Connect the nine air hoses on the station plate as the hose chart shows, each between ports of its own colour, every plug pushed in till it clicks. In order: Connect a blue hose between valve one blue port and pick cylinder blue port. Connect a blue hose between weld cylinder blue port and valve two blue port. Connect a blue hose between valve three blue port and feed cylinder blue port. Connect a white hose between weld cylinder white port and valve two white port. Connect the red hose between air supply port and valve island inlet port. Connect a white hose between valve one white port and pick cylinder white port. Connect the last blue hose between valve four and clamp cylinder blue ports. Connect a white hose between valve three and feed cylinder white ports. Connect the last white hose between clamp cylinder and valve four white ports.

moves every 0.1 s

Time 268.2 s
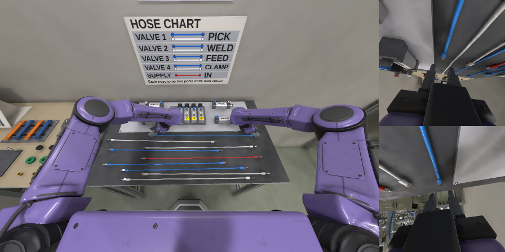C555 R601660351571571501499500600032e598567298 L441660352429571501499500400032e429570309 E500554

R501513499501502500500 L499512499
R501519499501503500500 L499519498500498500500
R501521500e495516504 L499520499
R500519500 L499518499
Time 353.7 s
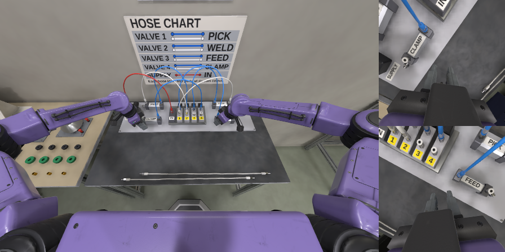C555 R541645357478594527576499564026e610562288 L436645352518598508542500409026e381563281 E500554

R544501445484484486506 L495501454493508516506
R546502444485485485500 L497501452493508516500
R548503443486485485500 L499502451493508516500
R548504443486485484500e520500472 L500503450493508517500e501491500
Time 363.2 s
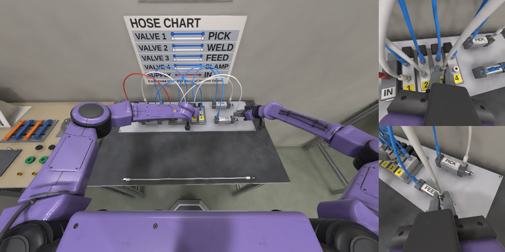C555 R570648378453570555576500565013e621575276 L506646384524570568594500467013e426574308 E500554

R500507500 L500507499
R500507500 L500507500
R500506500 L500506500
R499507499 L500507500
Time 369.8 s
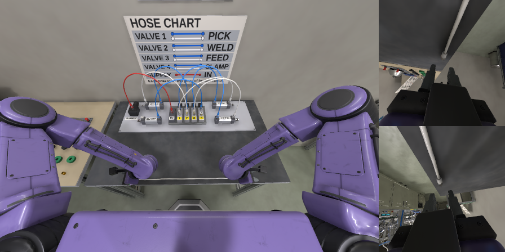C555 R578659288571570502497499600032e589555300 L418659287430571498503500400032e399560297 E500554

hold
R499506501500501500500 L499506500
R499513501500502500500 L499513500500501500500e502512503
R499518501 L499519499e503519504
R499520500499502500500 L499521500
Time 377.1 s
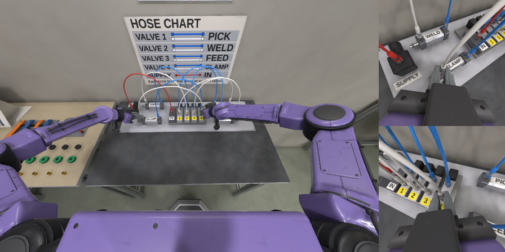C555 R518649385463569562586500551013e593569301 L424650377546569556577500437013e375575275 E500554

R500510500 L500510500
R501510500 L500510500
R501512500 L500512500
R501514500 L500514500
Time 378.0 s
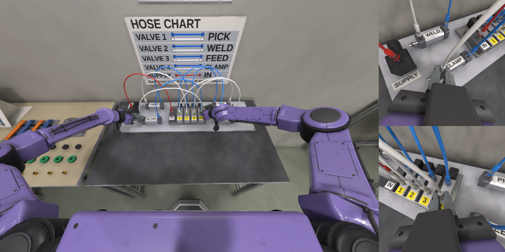C554 R518651385463568563586500551013e593572302 L424652378546568557577500437013e376577276 E500554

R501502500498500499514 L499502500498501502515
R501502500498500499513 L499501500498501502513
R501501500
L501497500499500500500
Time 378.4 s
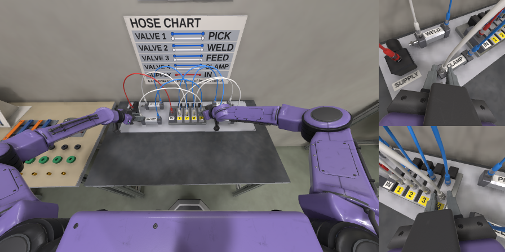C555 R519651384463569562586500551026e593571300 L424652377546569556577500436026e376576275 E500554

R501497498 L500497498
R503492494 L497492495
R506486489 L492486490
R511479478 L486478480
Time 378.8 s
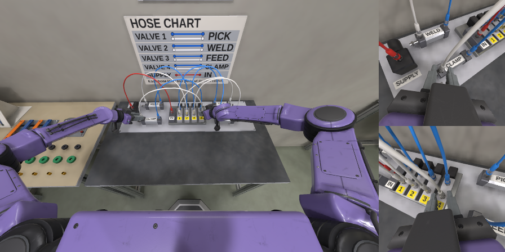C555 R519649383463569562586500551026e595569299 L423650376546570555577500436026e375575273 E500554

R516474466 L481474470
R518473456 L479472462
R518475450 L480475458
R515478448 L482479456
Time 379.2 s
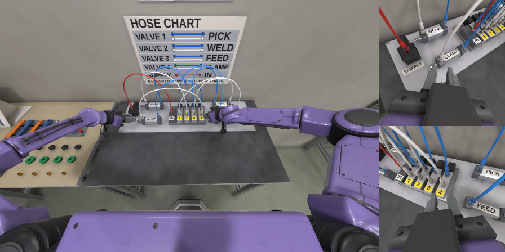C555 R525641371463569562586500551026e606565292 L416642365546570556577500436026e368572261 E500554

R512481448 L486482457
R509485454 L490485462
R506489463 L494489469
R503493477 L497493480
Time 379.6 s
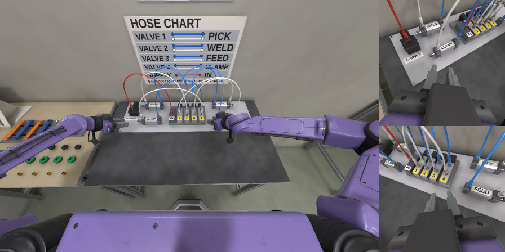C555 R528636356463569562586500551026e615564282 L412637353546570556577500436026e365574245 E500554

hold
hold
L499501500500500500500
hold
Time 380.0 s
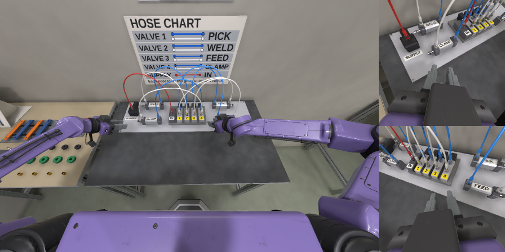C555 R528635353463569562586500551026e617564280 L412636350546570555577500436026e365574242 E500554

hold
hold
hold
R500500500 L500500500
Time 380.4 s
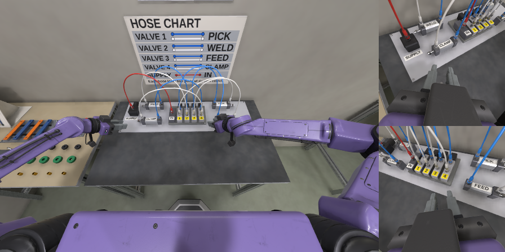C555 R528635353463569562586500551026e617564281 L412636350546569555577500436026e365574242 E500554

hold
hold
hold
hold
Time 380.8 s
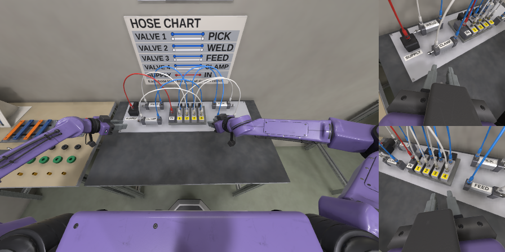C555 R528635353463570562586500551026e617564281 L412636350546570555577500436026e365574242 E500554

hold
hold
hold
hold
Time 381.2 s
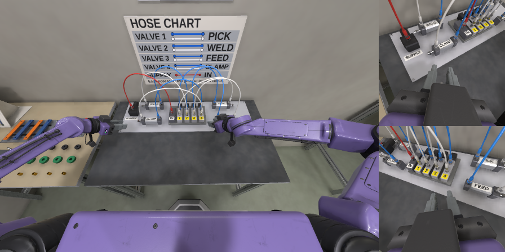C555 R528635352463570562586500551026e617564280 L412636350546570555577500436026e365574242 E500554

done
